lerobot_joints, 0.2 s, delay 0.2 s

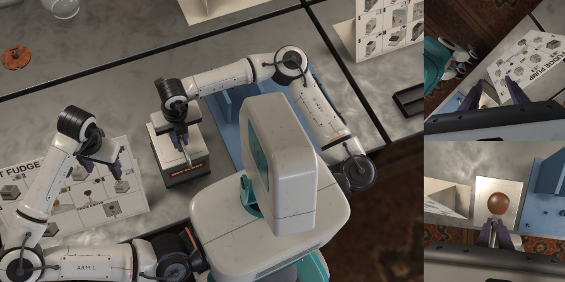R joints 105 0 -91 85 -73 90 -90, 388 80 215, -3 0 -100, -9 -100 0, 18. L joints 142 65 -105 114 -56 110 12, 330 304 358, 0 0 -100, 65 76 0, 63. Torso joints 354. Base. Camera -189 240 1460, 39 -18 -90, -42 -91 -1
{"right_j1.pos": 104.8, "right_j2.pos": -0.5, "right_j3.pos": -91.1, "right_j4.pos": 84.5, "right_j5.pos": -73.5, "right_j6.pos": 90.1, "right_j7.pos": -90.2, "right_grip.pos": 14, "left_j1.pos": 142.0, "left_j2.pos": 64.9, "left_j3.pos": -105.2, "left_j4.pos": 114.0, "left_j5.pos": -56.5, "left_j6.pos": 109.9, "left_j7.pos": 11.8, "left_grip.pos": 49, "t1.pos": 354.1, "forward.pos": 0.0, "left.pos": 0.0, "turn_left.pos": 0.0}

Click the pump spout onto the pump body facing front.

{"right_j1.pos": 104.3, "right_j2.pos": -0.5, "right_j3.pos": -91.5, "right_j4.pos": 84.7, "right_j5.pos": -73.7, "right_j6.pos": 89.8, "right_j7.pos": -90.2, "right_grip.pos": 0, "left_j1.pos": 142.0, "left_j2.pos": 64.9, "left_j3.pos": -105.2, "left_j4.pos": 114.0, "left_j5.pos": -56.4, "left_j6.pos": 109.9, "left_j7.pos": 11.9, "left_grip.pos": 49, "t1.pos": 354.1, "forward.pos": 0.1, "left.pos": 0.0, "turn_left.pos": 0.0}
